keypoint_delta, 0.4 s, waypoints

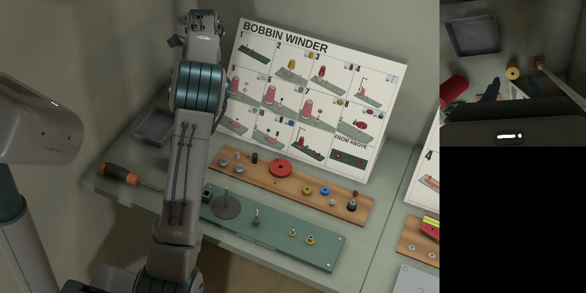R -35 958 1110, 0 100 0, 45 0 89, 56. Base. Camera 1046, 1 72 70, 100 -1 0

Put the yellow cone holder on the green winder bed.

R497546500500501500500501500 B500500500
